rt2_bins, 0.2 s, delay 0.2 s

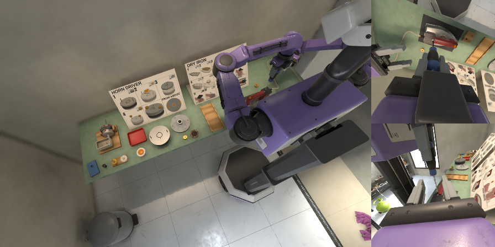R 371 -240 241, -39 92 -6, 92 39 0, 43. L 334 -156 290, 0 1 -100, -6 100 1, 29. Base. Camera -103 511 1108, 42 -11 -90, -42 -90 -9

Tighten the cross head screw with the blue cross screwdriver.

0 128 128 128 128 128 128 138 128 128 129 128 128 216 182 128 128 128
